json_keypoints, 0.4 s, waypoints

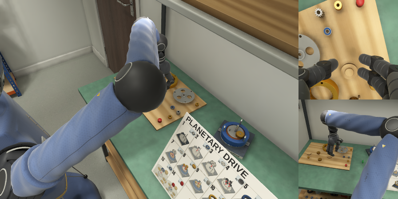R 725 -49 90, 1 0 -100, -94 35 -1, 40, tips 0 -32 177, 15 30 178, -15 31 178. Base. Camera 293 -747 844, 34 62 -71, 87 -49 -2
{"arm": {"points": [724.0, -48.3, 210.2, 753.2, -59.3, 90.5, 697.2, -38.3, 89.9], "thumb": [0.0, -31.8, 176.6], "index": [15.2, 30.4, 178.2], "middle": [-15.2, 30.5, 177.9]}, "base": [0.0, 0.0, 0.000]}

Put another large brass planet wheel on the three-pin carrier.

{"arm": {"points": [676.6, 69.8, 186.6, 703.6, 58.0, 66.5, 649.3, 83.0, 66.7], "thumb": [0.0, -31.6, 176.6], "index": [15.2, 31.0, 178.2], "middle": [-15.2, 30.6, 177.9]}}
